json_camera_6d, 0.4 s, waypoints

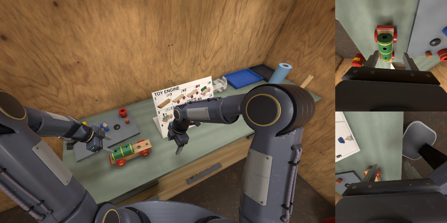R 32 168 698, -16 74 66, 42 65 -63, 76. L -295 170 711, 40 49 77, -37 -68 63, 69. Base. Camera 770, 0 -69 -72
{"right": {"position": [0.032, 0.168, 0.698], "rotation": [0.893, -0.180, 0.412, 0.421, 0.654, -0.629], "gripper": 0.076}, "left": {"position": [-0.295, 0.170, 0.711], "rotation": [-0.839, 0.537, 0.091, -0.369, -0.684, 0.629], "gripper": 0.069}, "base": [0.000, 0.000, 0.000]}

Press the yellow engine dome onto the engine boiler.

{"right": {"position": [0.032, 0.168, 0.699], "rotation": [0.893, -0.180, 0.412, 0.421, 0.654, -0.629], "gripper": 0.076}, "left": {"position": [-0.404, 0.105, 0.773], "rotation": [-0.997, 0.081, 0.021, -0.049, -0.772, 0.634], "gripper": 0.042}, "base": [0.000, 0.000, 0.000]}
